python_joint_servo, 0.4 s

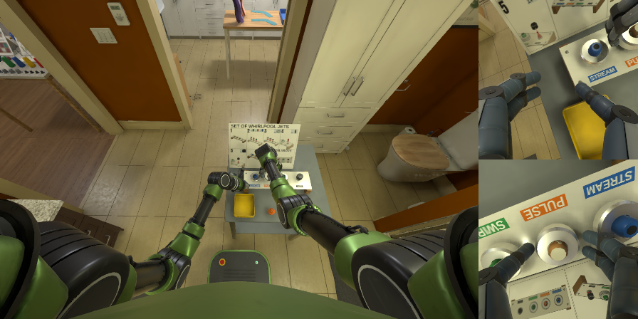R joints -12 25 51 -32 -93 -60, 573 -172 83, 2 6 -100, 25 97 6, 64, tips 0 -41 145, 12 40 146, -12 40 146. L joints -21 -3 94 35 -68 62, 520 5 152, 59 -10 -80, -43 -88 -21, 45, tips 0 32 145, 12 -31 146, -12 -31 146. Torso joints 833. Base. Camera 104 1 1005, 54 1 -84, 1 -100 0
right.servo_j([-0.204, 0.432, 0.897, -0.566, -1.627, -1.054])
right.gripper.move(0.064)
right.move_thumb(0.000, -0.041, 0.145)
right.move_index(0.012, 0.040, 0.146)
right.move_middle(-0.012, 0.040, 0.146)
left.servo_j([-0.375, -0.051, 1.640, 0.611, -1.180, 1.088])
left.gripper.move(0.045)
left.move_thumb(0.000, 0.032, 0.145)
left.move_index(0.012, -0.031, 0.146)
left.move_middle(-0.012, -0.031, 0.146)
torso.move(0.833)
base.move(0.000, 0.000, 0.000)

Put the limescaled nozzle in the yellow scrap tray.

right.servo_j([-0.127, 0.597, 0.618, -0.147, -1.841, -0.228])
left.servo_j([-0.375, -0.052, 1.642, 0.611, -1.180, 1.088])
left.gripper.move(0.046)
left.move_index(0.012, -0.031, 0.147)
left.move_middle(-0.012, -0.031, 0.147)
